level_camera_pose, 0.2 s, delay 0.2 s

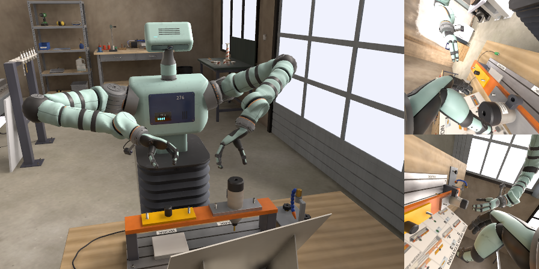R -119 437 949, 32 49 -81, 94 -9 32, 42, tips 13 12 104, 18 67 106, 3 66 105. L 94 456 985, 11 94 -32, 95 0 31, 72, tips 13 3 105, 18 -82 105, 3 -82 105. Base. Camera 1561, 0 34 94, 100 1 0
R470609487532549419594491532042t500500500i500500500m500500500 L523614496511594468595500531072t500500500i500500500m500500500 B500500500

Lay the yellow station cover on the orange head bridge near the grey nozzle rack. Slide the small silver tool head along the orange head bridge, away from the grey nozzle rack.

R471618486519573434598492520042i500499500
